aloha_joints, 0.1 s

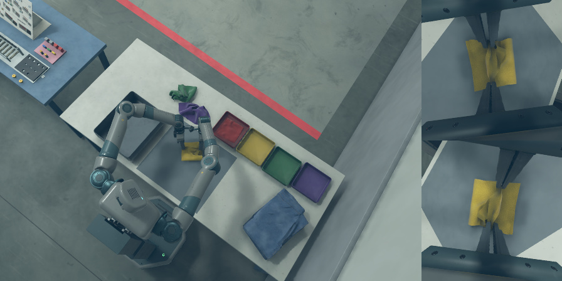R joints 87 -2 -114 47 113 -91 -82, 653 -20 827, -35 -16 -92, 73 58 -37, 9. L joints 92 27 -116 89 116 -58 -1, 584 81 827, -24 -30 -92, -73 -58 37, 3. Torso joints 695. Base. Camera 41 -405 2976, 31 16 -94, 57 -82 5
[1.605, 0.477, -2.021, 1.561, 2.029, -1.020, -0.016, 0.02, 1.517, -0.040, -1.996, 0.814, 1.975, -1.588, -1.424, 0.07, 0.695, 0.000, 0.000, 0.000]

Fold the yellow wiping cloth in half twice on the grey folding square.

[1.597, 0.476, -2.018, 1.544, 2.032, -1.025, -0.031, 0.14, 1.504, -0.068, -1.999, 0.757, 1.971, -1.605, -1.446, 0.06, 0.695, 0.000, 0.000, 0.000]
